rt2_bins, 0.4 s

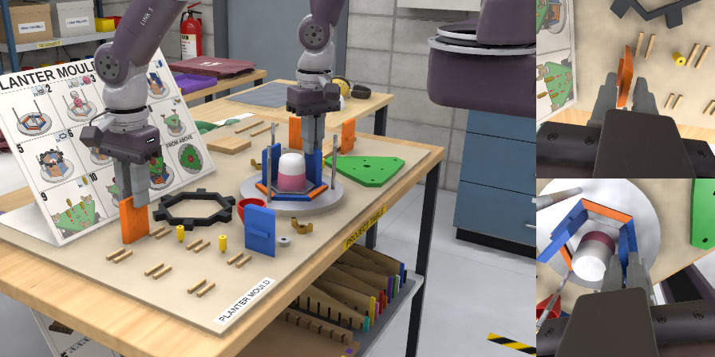R 409 -35 106, 0 0 -100, -51 -86 0, 9. L 560 308 88, 1 0 -100, -100 1 -1, 23. Base. Camera -88 901 467, 50 -78 -38, -84 -54 0

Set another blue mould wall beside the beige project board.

0 128 127 150 128 128 128 255 128 127 145 128 128 128 193 128 128 128
